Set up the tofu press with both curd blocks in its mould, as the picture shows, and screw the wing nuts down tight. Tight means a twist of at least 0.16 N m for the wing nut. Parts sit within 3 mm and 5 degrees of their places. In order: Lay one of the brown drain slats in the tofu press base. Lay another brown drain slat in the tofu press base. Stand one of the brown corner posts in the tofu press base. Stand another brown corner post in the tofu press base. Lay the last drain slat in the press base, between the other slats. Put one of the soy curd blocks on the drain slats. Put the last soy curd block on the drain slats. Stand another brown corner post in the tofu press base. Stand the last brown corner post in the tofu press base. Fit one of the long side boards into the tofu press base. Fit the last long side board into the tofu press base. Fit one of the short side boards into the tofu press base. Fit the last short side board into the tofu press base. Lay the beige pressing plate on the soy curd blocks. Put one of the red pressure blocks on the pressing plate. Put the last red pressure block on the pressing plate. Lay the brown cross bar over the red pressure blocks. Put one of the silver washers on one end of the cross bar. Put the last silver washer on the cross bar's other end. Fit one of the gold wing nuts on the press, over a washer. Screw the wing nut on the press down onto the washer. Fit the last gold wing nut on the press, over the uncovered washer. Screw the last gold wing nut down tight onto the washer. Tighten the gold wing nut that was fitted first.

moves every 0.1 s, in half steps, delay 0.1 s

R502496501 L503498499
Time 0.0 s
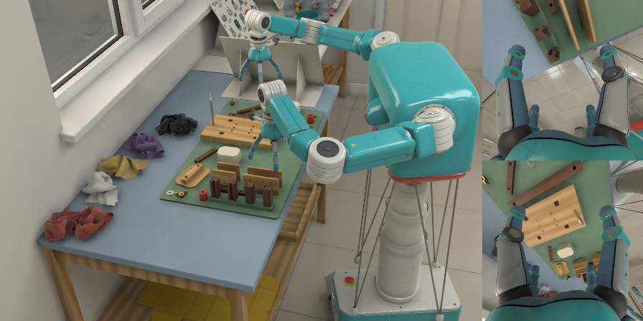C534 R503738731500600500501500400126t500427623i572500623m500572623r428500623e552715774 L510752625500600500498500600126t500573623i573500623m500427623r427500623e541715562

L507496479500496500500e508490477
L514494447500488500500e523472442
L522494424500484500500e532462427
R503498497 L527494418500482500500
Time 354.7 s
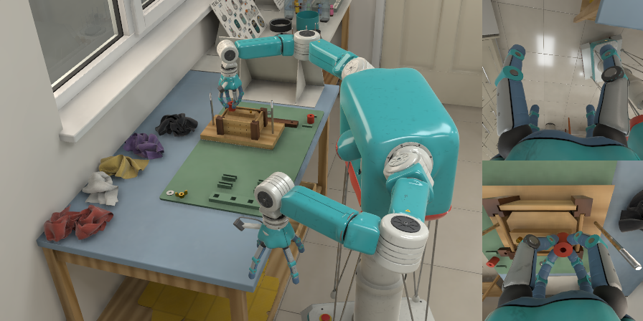C534 R475769738501600500458500591021t500483623i518500623m500518623r483500623e546718749 L505750507500600500446500584126t500573623i573500623m500427623r427500623e565701466

Rm502480490r518500491
Rm502480490
Rm502480489
Rm502480489
Rm502480489
Rt500511494i486500493m501485492r514500493
Rt500504498i495500498m501495498r505500498
Rt500499500i501500500m500501500r499500500
Rt500498500i502500500m500502500r498500500
Rt500497500i503500500m500503500r497500500
Rt500496500i504500500m500504500r496500500
R500498500t500489500i511500500m500511500r489500500
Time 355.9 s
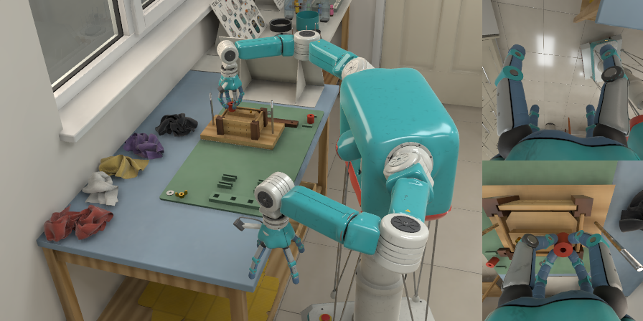C534 R475769738501600500458500591027t500480623i521500623m500521623r480500623e546718749 L505750507500600500446500584126t500573623i573500623m500427623r427500623e565701466

Ri509500500
Rm500507500
Rr496500500
hold
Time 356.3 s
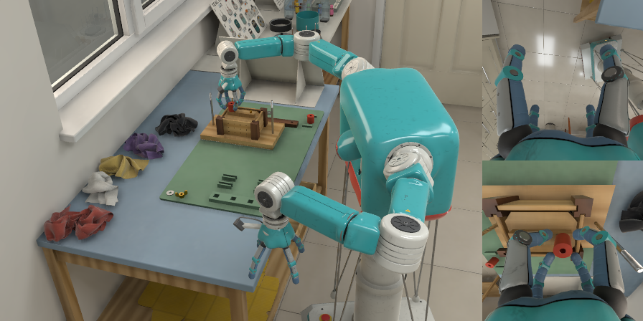C534 R475769738501600500458500591047t500470623i530500623m500530623r470500623e546718749 L505750507500600500446500584126t500573623i573500623m500427623r427500623e565701466

hold
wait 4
R503484499
R503468499
R508454501
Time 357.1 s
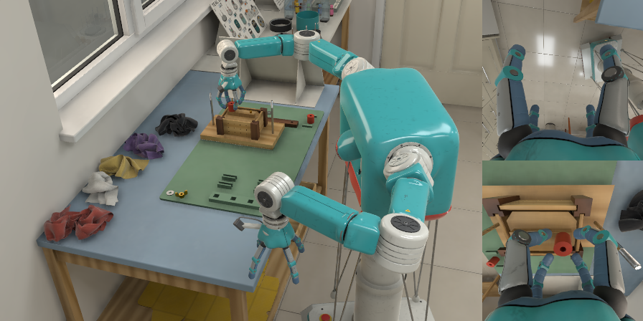C534 R475766738501600500458500591048t500470623i531500623m500531623r469500623e546717749 L505750507500600500446500584126t500573623i573500623m500427623r427500623e565701466

R517450505
R539466515
R561488526
R572498531
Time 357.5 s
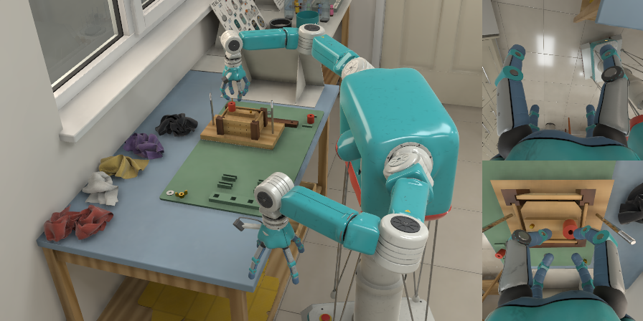C534 R483760741500600501458500591048t500470623i531500623m500531623r469500623e554711752 L505750507500600500446500584126t500573623i573500623m500427623r427500623e565701466

R572500529
R569498526
R568498523
R571502522
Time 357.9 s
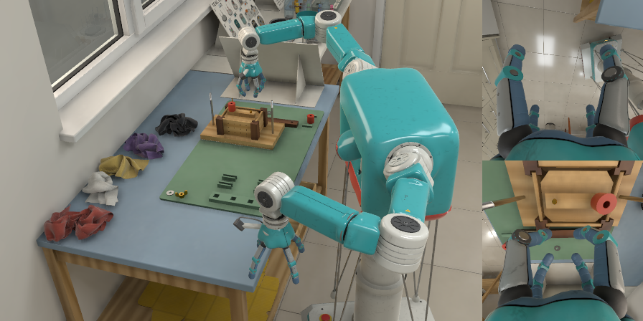C534 R498760747500600501458500591048t500470623i531500623m500531623r469500623e570700755 L505750507500600500446500584126t500573623i573500623m500427623r427500623e565701466

R572504520
R572508516e553428477
R573514512
R574518506
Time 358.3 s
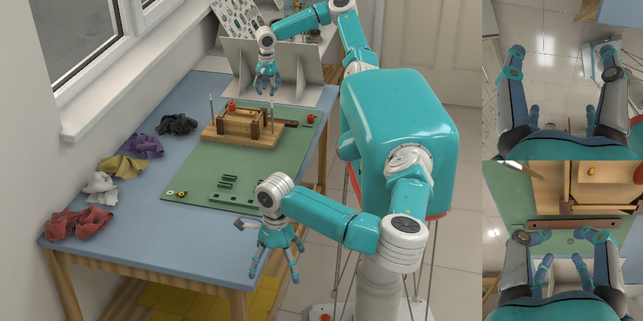C534 R513763751500600500458500591048t500470623i531500623m500531623r469500623e581684750 L505750507500600500446500584126t500573623i573500623m500427623r427500623e565701467

R575520504499500502500
R575522504
R572522505
R572522505
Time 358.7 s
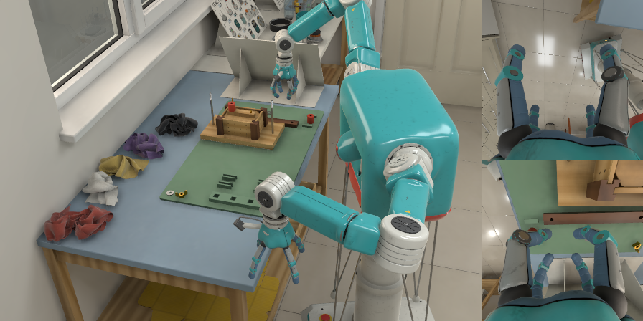C534 R529769752499600500458500591048t500470623i531500623m500531623r469500623e589673744 L505750507500600500446500584126t500573623i573500623m500427623r427500623e565701467

R572522505
R572522505
R570524504
R560528502
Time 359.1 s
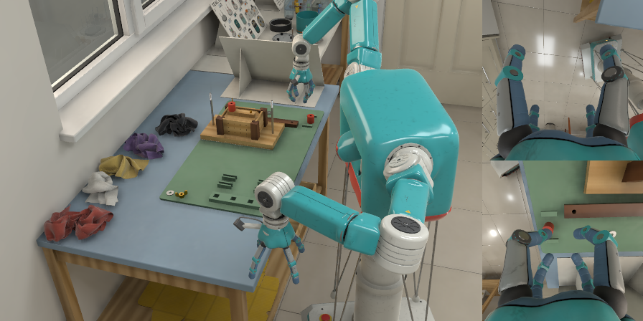C534 R545774753499600500458500591048t500470623i531500623m500531623r469500623e593668740 L505750507500600500446500584126t500573623i573500623m500427623r427500623e565701467

R546532500
R525530502
R509528500
R503524499
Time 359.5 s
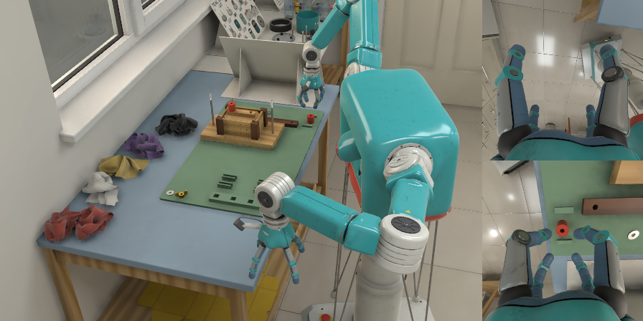C534 R551781753499600500458500591048t500470623i531500623m500531623r469500623e592669741 L505750507500600500446500584126t500573623i573500623m500427623r427500623e565701467

R501520498
R500516500
R500514500
R502510501
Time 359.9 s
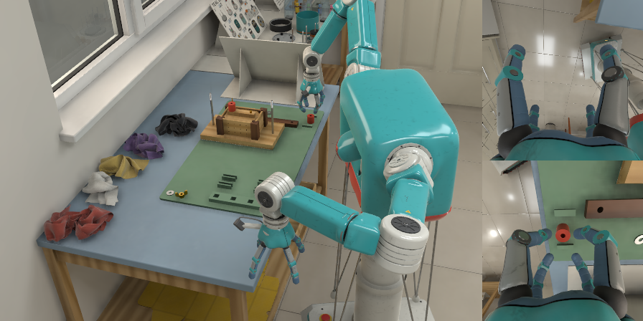C534 R551786753500600500458500591048t500470623i531500623m500531623r469500623e590672743 L505750507500600500446500584126t500573623i573500623m500427623r427500623e565701466

R502508501
R500506500
R500506500
R500504500
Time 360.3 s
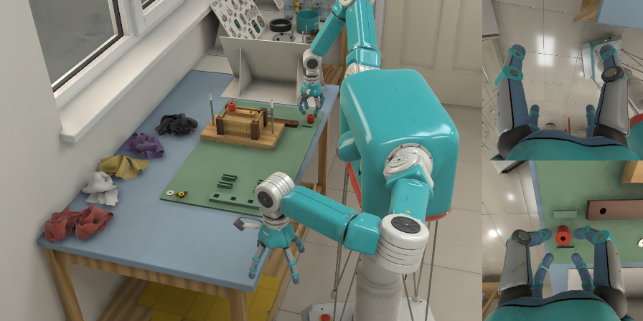C534 R551788753500600500458500591048t500470623i531500623m500531623r469500623e589673744 L505750507500600500446500584126t500573623i573500623m500427623r427500623e565701466

R500502500
R500502500
R500502500
hold
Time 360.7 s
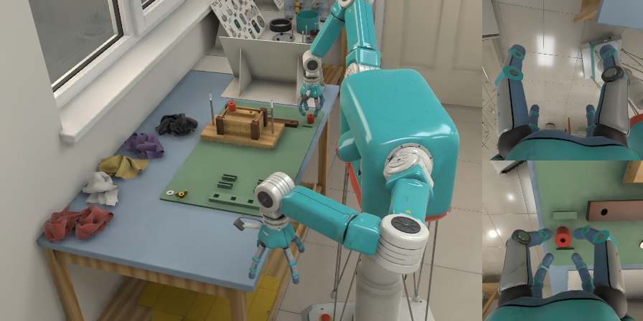C534 R551790753500600500458500591048t500470623i531500623m500531623r469500623e588674745 L505750507500600500446500584126t500573623i573500623m500427623r427500623e565701466

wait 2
R501498498
hold
R501500498
R501502498
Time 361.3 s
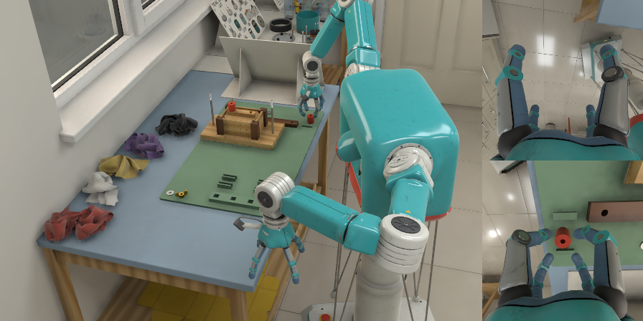C534 R551790753500600500458500591048t500470623i531500623m500531623r469500623e588674745 L505750507500600500446500584126t500573623i573500623m500427623r427500623e565701467

R500504500
R502506501
R503506499
R503506499
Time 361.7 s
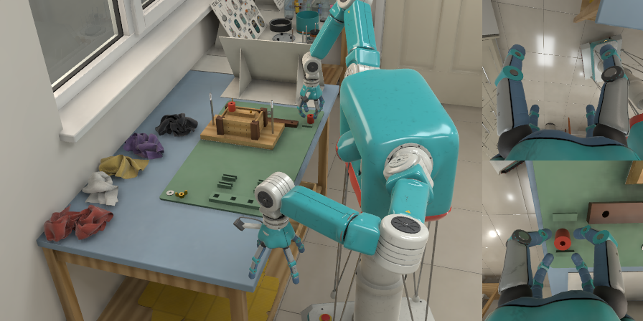C534 R551791752500600500458500591048t500470623i531500623m500531623r469500623e587675745 L505750507500600500446500584126t500573623i573500623m500427623r427500623e565701467

R502508501
R500508500
R500506500
R500506500
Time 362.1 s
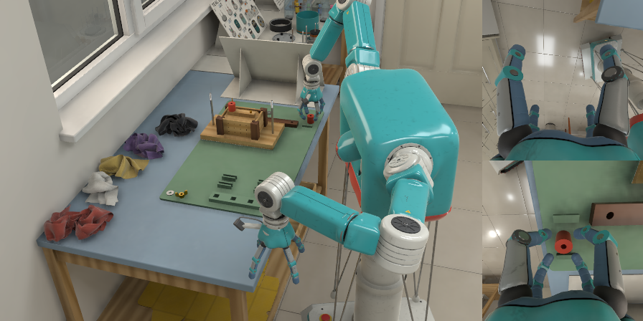C534 R551794752500600500458500591048t500470623i531500623m500531623r469500623e586677747 L505750507500600500446500584126t500573623i573500623m500427623r427500623e565701467

R502504501
hold
hold
hold
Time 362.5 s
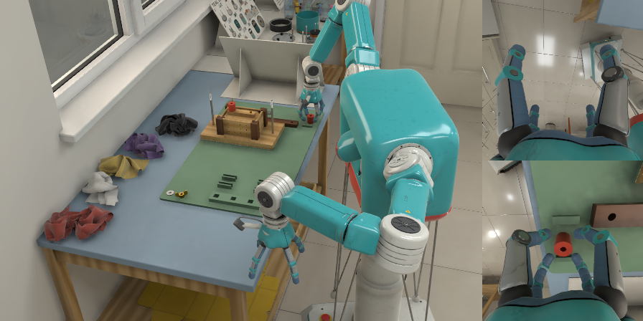C534 R551795752500600500458500591048t500470623i531500623m500531623r469500623e586678747 L505750507500600500446500584126t500573623i573500623m500427623r427500623e565701467

Rt500505500i495500500m500494500r505500500
R500498500
Rt500505500
Rt500505500i495500500m500494500r505500500
Rt500505500i495500500m500494500r505500500
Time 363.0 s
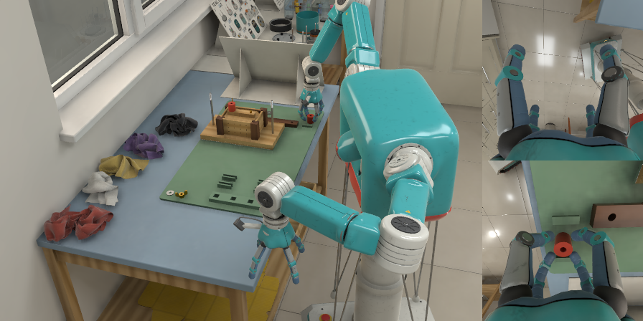C534 R551795752500600500458500591036t500475623i526500623m500525623r474500623e586678747 L505750507500600500446500584126t500573623i573500623m500427623r427500623e565701467

Rt500505500m500494500r505500500
Rt500505500i495500500m500494500r505500500
Rt500505500i495500500m500494500r505500500
Rt500505500i495500500m500494499r505500500
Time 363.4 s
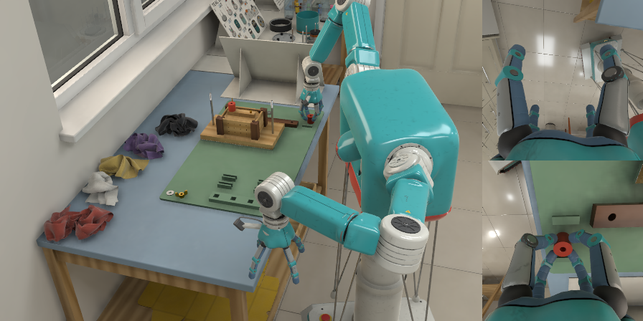C534 R551795752500600500458500591024t500481623i520500623m500519624r480500623e586678747 L505750507500600500446500584126t500573623i573500623m500427623r427500623e565701467

Rt500500499i495500500m500499499r505500500
Rt500502499i498500499m500496498r502500499
Rt500508497i491500496m500488495r509500496
Rt500513495i484500492m500481491r516500492
Rt500516492i480500489m500477488r520500489
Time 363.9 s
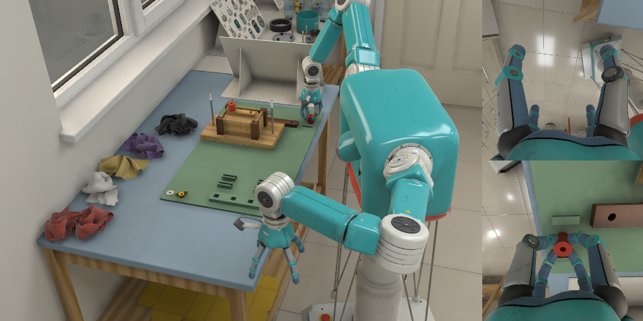C534 R551795752500600500458500591022t500482624i519500623m500518624r482500623e586678747 L505750507500600500446500584126t500573623i573500623m500427623r427500623e565701467

Rt500515492m500478488
Rr518500490
hold
hold
R500484500
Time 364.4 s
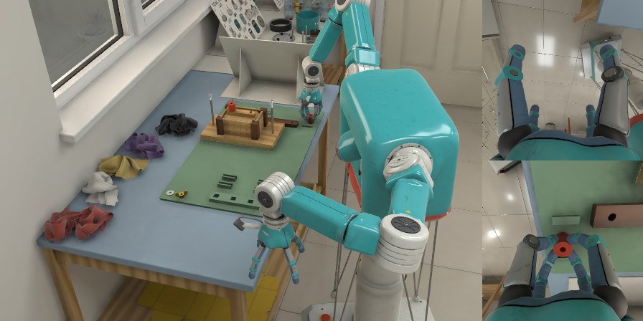C534 R551795752500600500458500591021t500483623i518500623m500517623r483500623e586678747 L505750507500600500446500584126t500573623i573500623m500427623r427500623e565701467

R500468500
R498452499
R492442499
R478436499
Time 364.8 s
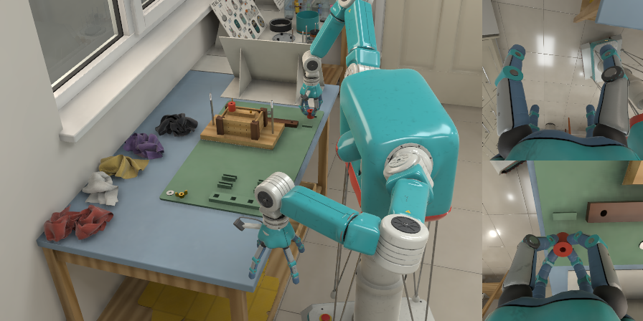C534 R550786752499600500458500591021t500483623i518500623m500517623r483500623e589672743 L505750507500600500446500584126t500573623i573500623m500427623r427500623e565701467

R466434498
R456434501
R451436503
R447440501
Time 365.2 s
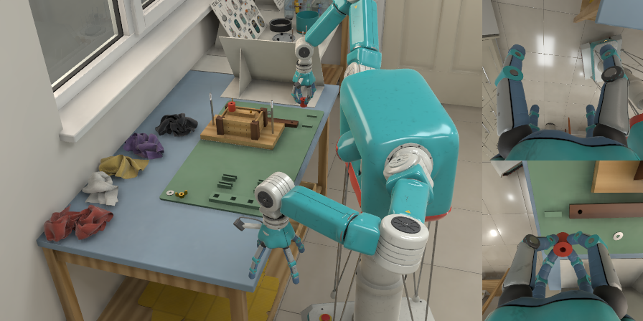C534 R541772752500600500458500591021t500483623i518500623m500517623r483500623e593669740 L505750507500600500446500584126t500573623i573500623m500427623r427500623e565701467

R444446498e497512512
R438458493
R432468490
R433474488
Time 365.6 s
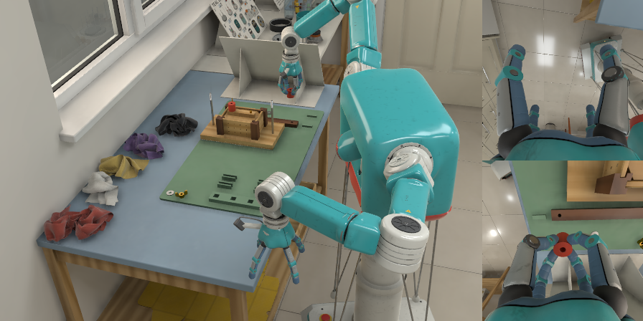C534 R527763751500600500458500591021t500483623i518500623m500517623r483500623e590673744 L505750507500600500446500584126t500573623i573500623m500427623r427500623e565701466

R431476488
R429480487500500500500
R430486485
R432490477
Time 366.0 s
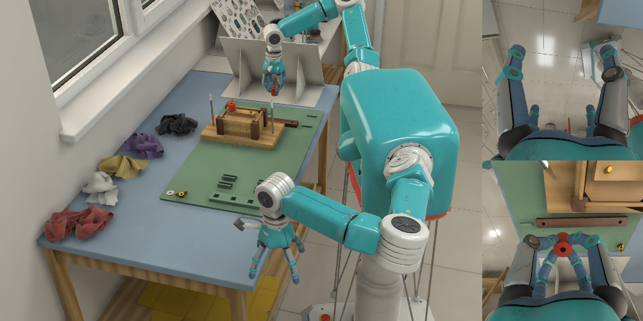C534 R512759748500600500458500591021t500483623i518500623m500517623r483500623e581683750 L505750507500600500446500584126t500573623i573500623m500427623r427500623e565701466

R434492467500500500500
R439492456
R444492447
R454494445
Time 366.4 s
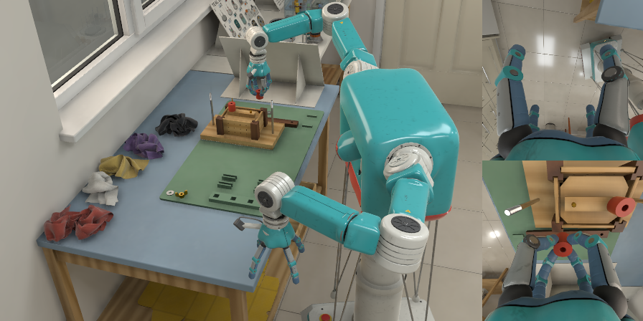C534 R498758739500600500459500591021t500483623i518500623m500517623r483500623e569700755 L505750507500600500446500584126t500573623i573500623m500427623r427500623e565701466

R463498449
R476506465
R486514481
R496514494
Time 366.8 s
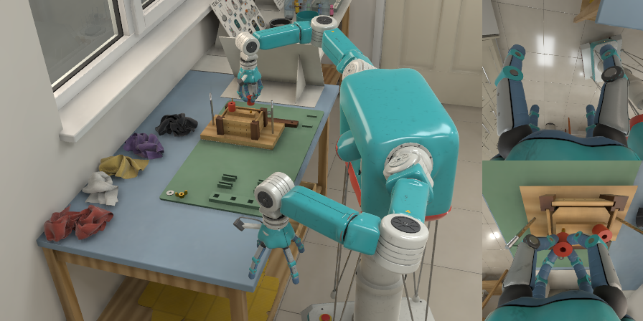C534 R492760731500600500458500591021t500483623i518500623m500517623r483500623e561708754 L505750507500600500446500584126t500573623i573500623m500427623r427500623e565701466

R501512498
R502510501
R501508503
R501504503
